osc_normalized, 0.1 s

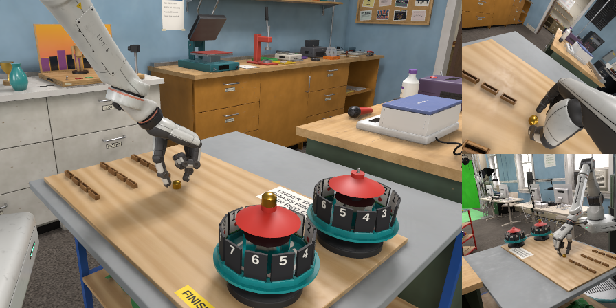R 495 447 43, -1 0 -100, 94 33 -1, 20, tips 21 38 176, 21 96 178, 9 62 105, -14 57 94, -30 55 85. Base. Camera 335 -515 465, 29 89 -34, 95 -31 2

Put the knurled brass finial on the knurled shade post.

[0.000, 0.001, -0.010, 0.000, 0.000, 0.000, 0.70, 0.000, 0.000, 0.000, 0.000, 0.000, 0.000, 0.000, 0.000, 0.000, 0.000, 0.000, 0.000, 0.000, 0.000, 0.000, 0.000, 0.000, 0.000]
